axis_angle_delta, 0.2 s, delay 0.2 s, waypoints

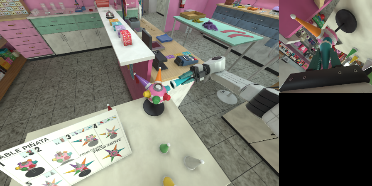R 810 -213 1003, 2 95 -30, -49 -25 -84, 31. Base. Head -20 52. Camera 513 169 1399, 58 -21 -79, -34 -94 0

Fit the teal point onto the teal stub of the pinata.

position: 0.1 0.2 -1.5; rotation: -0.90 0.36 0.25 0.6; gripper: 0.0
base: 0.0 0.0 0.0
head: 0.6 -1.0
